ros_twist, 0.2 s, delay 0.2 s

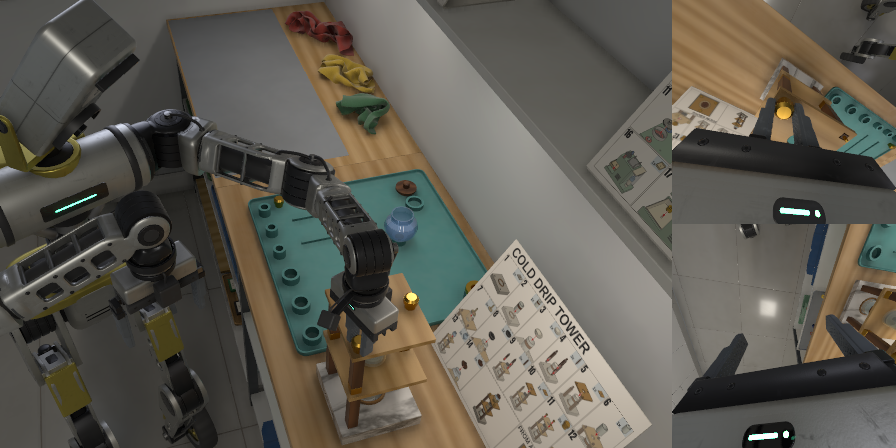R 403 4 361, 0 0 -100, 0 100 0, 110. L 580 252 289, 0 0 -100, -100 5 0, 25. Base. Camera 1059 -234 1205, -54 48 -69, 63 77 4

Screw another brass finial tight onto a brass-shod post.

right_twist: {linear: {x: 0.000, y: 0.000, z: 0.000}, angular: {x: 0.00, y: 0.00, z: 0.00}}
right_gripper: {position: 0.110}
left_twist: {linear: {x: -0.001, y: 0.000, z: -0.015}, angular: {x: 0.00, y: 0.00, z: -0.70}}
left_gripper: {position: 0.000}
cmd_vel: {linear: {x: 0.000, y: 0.000}, angular: {z: 0.00}}
